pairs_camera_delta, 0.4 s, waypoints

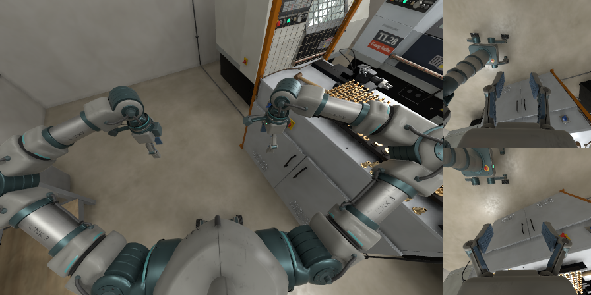R 177 -27 587, 1 54 84, -9 -84 54, 91. L -245 3 565, 0 53 85, -9 -84 53, 50. Base. Camera 648, 0 -53 -85

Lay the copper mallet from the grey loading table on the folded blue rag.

R: position x=+0 y=+0 z=+0 rotation rx=+0.0 ry=-0.1 rz=+0.0 | L: position x=+0 y=+0 z=+0 | base forward=+113 left=-2 turn_left=-9.2
